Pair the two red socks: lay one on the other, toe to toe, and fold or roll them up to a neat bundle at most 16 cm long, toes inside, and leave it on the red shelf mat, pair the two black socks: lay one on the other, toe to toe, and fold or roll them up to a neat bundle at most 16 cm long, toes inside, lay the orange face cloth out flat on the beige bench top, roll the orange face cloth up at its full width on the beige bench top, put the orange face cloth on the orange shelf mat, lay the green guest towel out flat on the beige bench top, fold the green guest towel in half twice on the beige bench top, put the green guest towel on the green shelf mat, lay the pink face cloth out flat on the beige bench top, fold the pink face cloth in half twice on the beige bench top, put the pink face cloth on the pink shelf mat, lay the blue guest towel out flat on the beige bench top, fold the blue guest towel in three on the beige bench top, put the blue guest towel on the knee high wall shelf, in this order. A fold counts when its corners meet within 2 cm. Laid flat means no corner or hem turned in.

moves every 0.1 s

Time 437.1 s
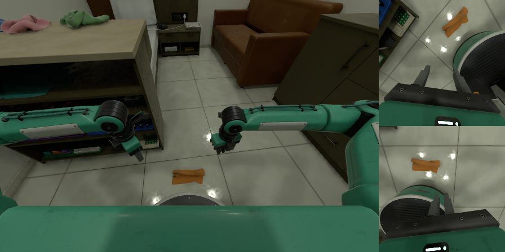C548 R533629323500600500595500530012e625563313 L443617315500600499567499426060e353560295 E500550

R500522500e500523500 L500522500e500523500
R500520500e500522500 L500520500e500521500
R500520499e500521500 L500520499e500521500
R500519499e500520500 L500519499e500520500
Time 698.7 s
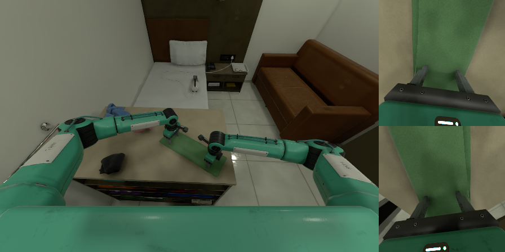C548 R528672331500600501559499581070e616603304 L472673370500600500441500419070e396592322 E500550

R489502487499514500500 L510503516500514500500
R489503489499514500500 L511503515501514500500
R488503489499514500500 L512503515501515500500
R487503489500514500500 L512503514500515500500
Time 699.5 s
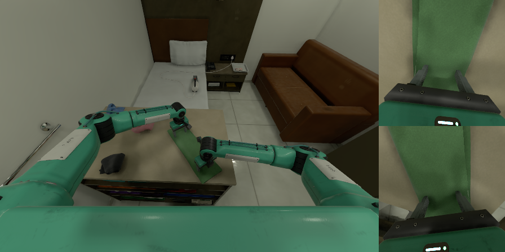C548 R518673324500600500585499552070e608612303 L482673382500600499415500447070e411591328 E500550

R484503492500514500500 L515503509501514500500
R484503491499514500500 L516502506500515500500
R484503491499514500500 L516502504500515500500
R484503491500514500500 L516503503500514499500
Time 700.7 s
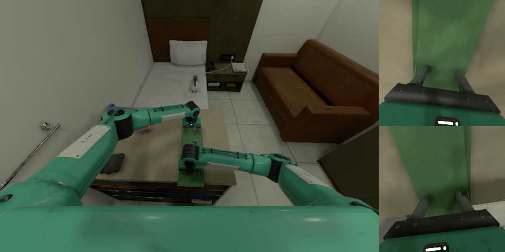C548 R498673315500600500600500495070e589625301 L501673383500600500400500505070e429590331 E500550

L501503498
hold
R500500499 L501501498
R500490498 L501490498
R500480498500499500497 L500480498500499499497
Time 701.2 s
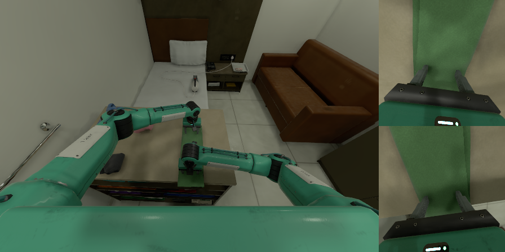C548 R498671315500600500600500495070e589625301 L501671383500600500400500505070e428589331 E500550

R503482497502494499500 L496481493500493498500
R505491495505488498497 L493490485500487498500
R507496494506484497500 L492495482500485497500
R507497495506483497500 L492496482499485497500
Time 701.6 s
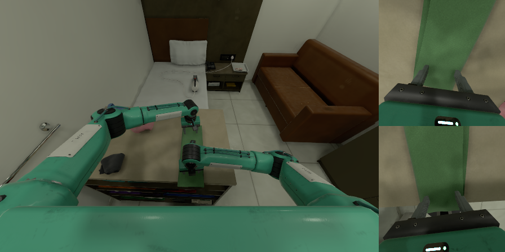C548 R500666313502600506599497511066e591622304 L499666378503600501401503489067e420588331 E500550

R507497495506484497500 L491497482499484497500
R507497495506484498497 L492497482500484497496
R507497494506484498500 L492496483500484497500e482500496
R507497495506484497500 L492495483499484498494
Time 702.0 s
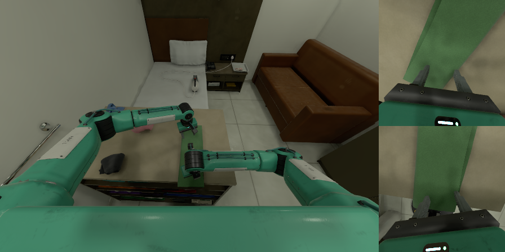C548 R503665311503599516594492534063e594618306 L496665371507600502406507466063e411589328 E500550

R507497495506484497500e507488508 L492495482499485498500
R507497495506484497496e508487507 L492496482500485497500
R507496495506484498500e508489505 L492497483500484497500
R507497494506484498500e509490504 L492497482500484497496
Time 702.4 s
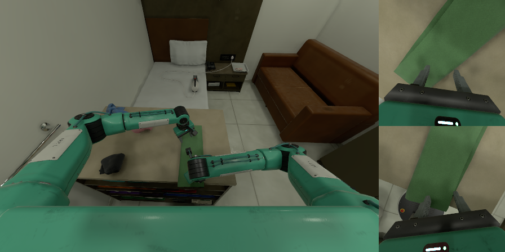C548 R506664310502597524584485552059e597614308 L493663365510599503416511447061e402590325 E500550

R508497494506484497500 L492497482500485497500
R507497494506484497496 L492496483499485497500
R507497495506484497500 L492497483499485498500
R507497495506484497500 L492497483500484498496
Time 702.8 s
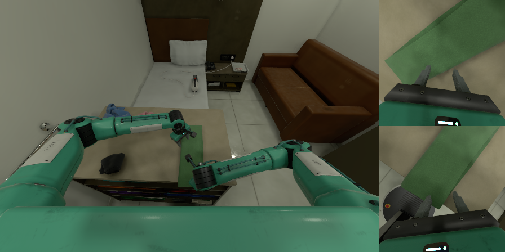C548 R509663308499594533568476569055e600610310 L489662358514599505431513429057e395591322 E500550

R507497495506484498500 L492496483500484497500
R507497494506484498497 L492496482500485497500
R507497495506484497500e509486504 L491497482500485497500
R507496495506484497500e509485504 L492497483500484497497
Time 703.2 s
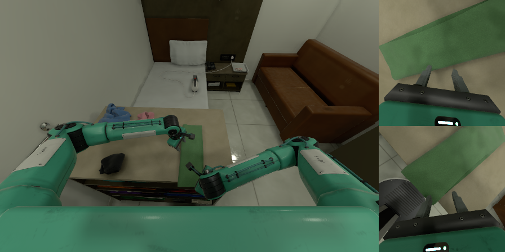C548 R512661306492591542546466582052e604605311 L485660349516598510453516413053e388594317 E500550

R507497495506484497500e511486502 L492497483499484497507
R507497495506484498496e511487501 L492496482499485498500
R507497495506484498500e511487501 L492496482500485498500
R508497494506484497500e512487501 L492497482500484497496
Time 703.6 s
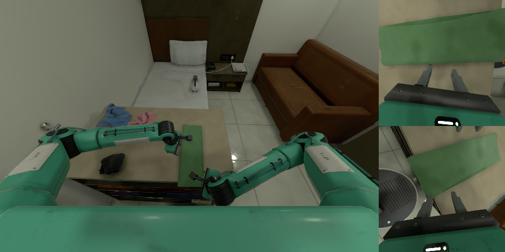C548 R515660304486587547526458587048e609599312 L482659343517598512472517405050e382596312 E500550

R507497494506484497500e512486500 L492496483500484497500
R506497495506485498500e511487500 L493497482501486497500
R502501494506491498500e503497500 L498502475506492498500
R497505494506497499503e493509500 L504507467512498498500
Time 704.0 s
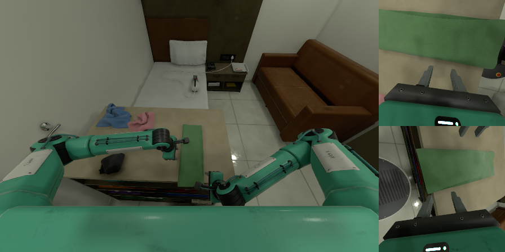C548 R518659302478584550505449586048e612596312 L479658336519597518494520402046e377599306 E500550

R493506494506500500500 L507507464515501497500
R493506494506501500495 L507508463515501497500
R494506494506500500500 L507508463515501498500
R495507494506500500500 L507507463515501498500
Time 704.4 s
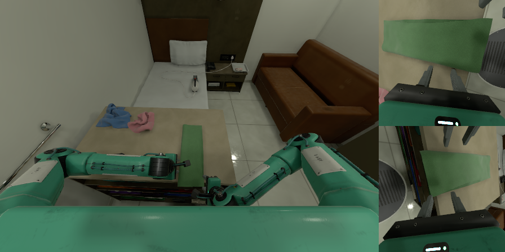C548 R515663300478578558504441581046e607603311 L482663318523589541495543410046e377609298 E500550

R494506494506500500500 L507507464516501498500
R494506494506500499500 L508507465516501498500e508526480
R494506494506500499500 L508507464515501498500e509525480
R494507494506500500500e493518490 L507507467514501497500e508523479
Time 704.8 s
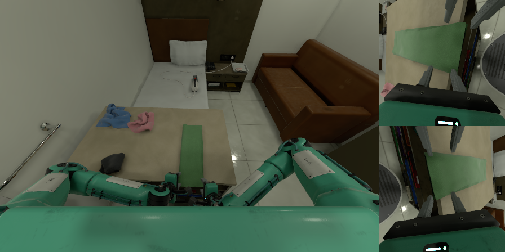C548 R513666298479573565503434575046e601609310 L485666303526576559496562422046e380621289 E500550

R496510496e502518485 L504511479509500498500
R499515499e505511488 L501515493
R500517501 L500517501501500500500
R500517501 L500517502
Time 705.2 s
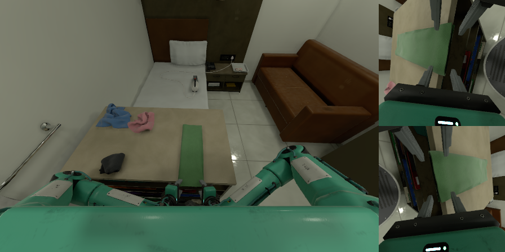C548 R511672297479571567504432573046e602615305 L486672298527571565497568427046e381625285 E500550

R500510499 L500510500
R500503499
L500500499
hold
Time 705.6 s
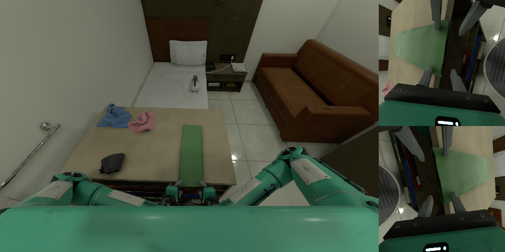C548 R511674297479571567504432573046e602615305 L486674298528571565497568427046e381626284 E500550

hold
hold
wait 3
R501499506 L501499505
R501499511 L501499511
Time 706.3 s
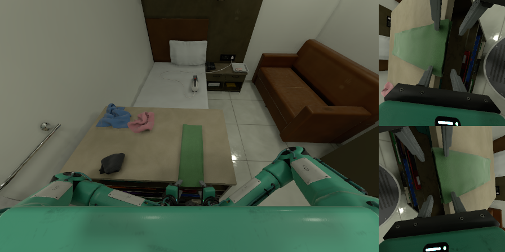C548 R512674298479571567504432573046e602615305 L486674299527571565497568427046e381625284 E500550

R501500514 L501499514
R501500513500500500492 L501499512500500500492
R500498507 L500498506
R500497501500500500487e499496504 L500497500500500500490
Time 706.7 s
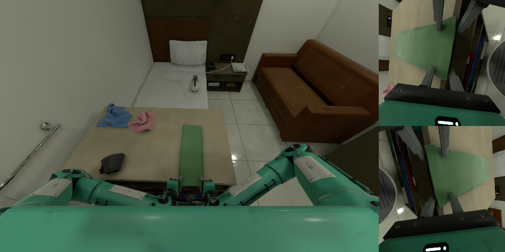C548 R512674303479571567504432573038e604612306 L486674304527571565497568427038e381624286 E500550

R500496498 L500497498500500500490
R500497498500500500492 L500497498500500500490
R500497498 L500497498
R500498497500500500495 L500498498500500500494
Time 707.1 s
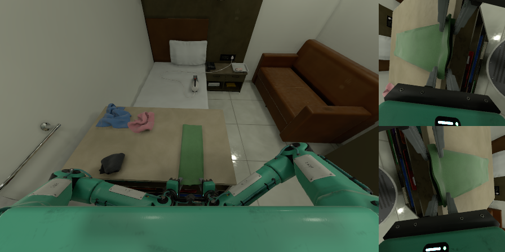C548 R512673303479571567504432573022e604611307 L486673304527571565497568427023e381624286 E500550

R500498497 L500498497
R500498497500500500491 L500498497500500500491
R500499497501500500491 L500499497500500500491
R500500497501500500492 L500500497
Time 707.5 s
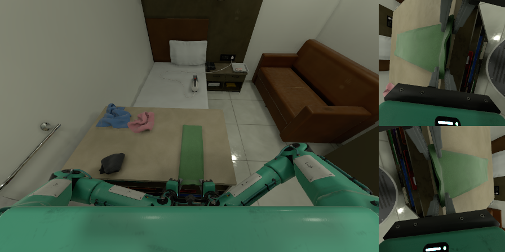C548 R512673302479571567504432573016e603612306 L486673303527571565497568427014e381624286 E500550

R500501497 L500501497
L500501497e501498502
R500500498 L500500498500500500490e501498503
hold
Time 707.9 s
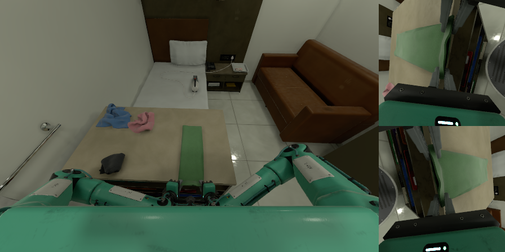C548 R512673302478570568504431573014e603613306 L486673302528571565497568427013e381624286 E500550

L500500499500500500494
hold
hold
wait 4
R500500499500500500507 L500499499500500500509
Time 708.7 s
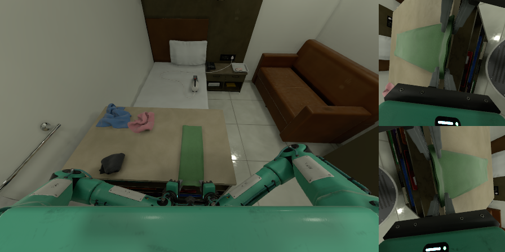C548 R512673302478570568504431573014e603613306 L486673302528571565497568427013e381624286 E500550

hold
R501499499499500500515 L500499499500500501514
R501498499500500500508 L500499499500500501509
R500498499
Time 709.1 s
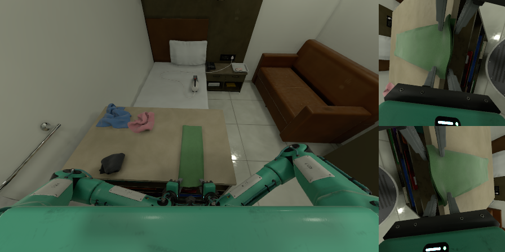C548 R512673302479571567504432573028e604613306 L486673302527571565496568427029e381624286 E500550

R499499498500500500500 L500499499
hold
hold
R500500499501500500511 L500500498501500500511
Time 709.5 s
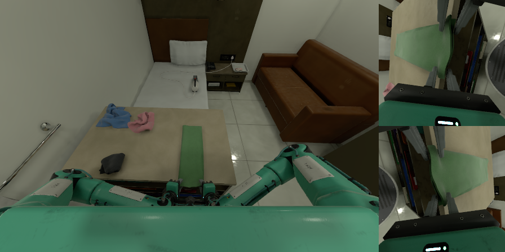C548 R512673301479571567504432573024e603613306 L486673302527571565496568427024e381624286 E500550

R500501499 L500501498502500500500
R500502498502500500522 L500501498502500499511
R501502497503500500500 L500501498502500499500
R501502499503500500507 L500502499503500500507
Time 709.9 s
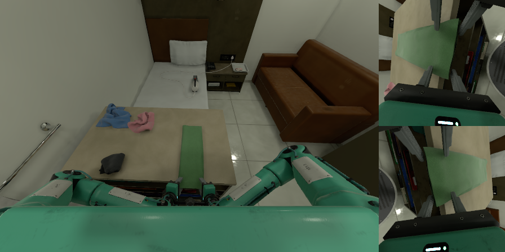C548 R512674301479569569504430571046e603614305 L486674302528569567497570429046e381625285 E500550

R500504502502500500500 L501504502
R500505504502500500507 L501505504502500500507
R500505504502500500500e501503497 L500505505503500500500
R501503506502500500500e505503494 L500504505
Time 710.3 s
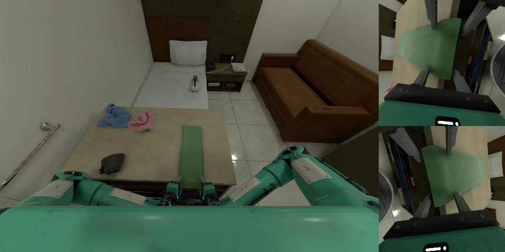C548 R512676302479567571504428569060e603615304 L486676303527567569497573432060e382625285 E500550

R501501509e507501494 L500501508
R500500509e506499496 L501499509
R500500504500500500500
R500499500
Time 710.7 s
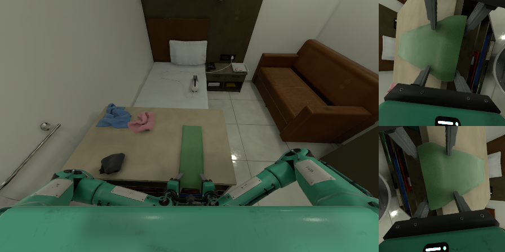C548 R512676306479566572504427568060e605615302 L486676307527566570497573432060e382625286 E500550

hold
hold
hold
R500501500502499501512 L500501500502502498512
R500502501504497502500 L500502501504503497500
